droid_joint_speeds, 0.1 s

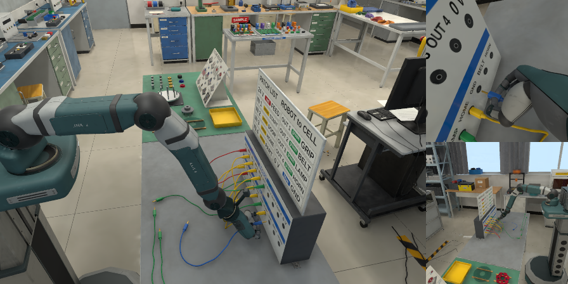R joints 17 76 82 -17 103, 704 -170 62, 75 38 -54, -1 -81 -59, 2, tips 20 34 106, 18 57 108, 7 45 63. Torso joints 822. Base. Camera 333 -722 889, 27 77 -58, 95 -32 1

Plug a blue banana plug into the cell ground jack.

[0.06, 0.06, -0.08, -0.20, -0.52, 1.00, -0.005, 0.016, -0.004, 0.000, 0.000, 0.000, 0.000, 0.000, 0.000, 0.000, 0.000, 0.000, 0.00]
